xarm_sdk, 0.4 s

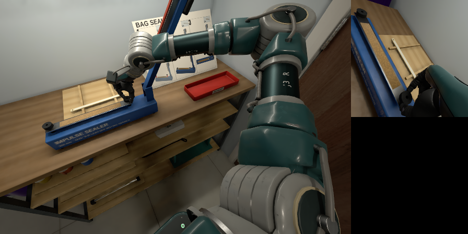R 550 -158 101, 0 0 -100, 92 38 0, 13, tips 16 28 124, 15 67 125, 7 45 63, -10 42 57, -22 41 51. Base. Camera 114 -52 471, 51 -40 -77, -62 -79 0
arm.set_servo_cartesian([550.3, -158.0, 101.2, 179.8, 0.0, 112.5])
arm.set_gripper_position(114)
arm.move_thumb(15.8, 28.1, 124.1)
arm.move_index(15.1, 67.4, 125.0)
arm.move_middle(6.5, 44.5, 63.1)
arm.move_ring(-10.0, 41.8, 56.9)
arm.move_little(-22.1, 41.1, 51.3)
base.move(0.0, 0.0, 0.0)

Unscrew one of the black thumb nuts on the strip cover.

arm.set_servo_cartesian([548.7, -156.7, 100.5, 180.3, -0.2, 71.2])
arm.set_gripper_position(143)
arm.move_thumb(15.8, 25.7, 124.0)
arm.move_index(15.1, 69.4, 125.0)
arm.move_middle(6.6, 44.6, 63.0)
arm.move_ring(-10.2, 41.5, 57.5)
arm.move_little(-21.9, 40.6, 51.6)
base.move(0.0, 0.1, 0.0)
